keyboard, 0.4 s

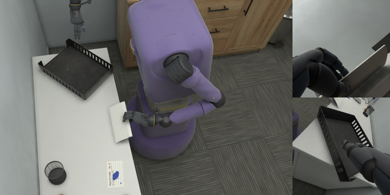R -290 1269 1297, 1 99 17, -1 17 -99, 26, tips 51 88 63, 26 130 84, 7 130 84. L 10 1346 730, -78 62 1, 62 78 2, 9, tips 17 -26 106, 26 -51 107, 7 -51 107. Camera 2125, 7 84 54, 100 -8 0

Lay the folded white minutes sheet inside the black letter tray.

L> d2 r10 s1 x9 thumb 1 -9 -2 index 0 6 -2 middle 0 4 -1
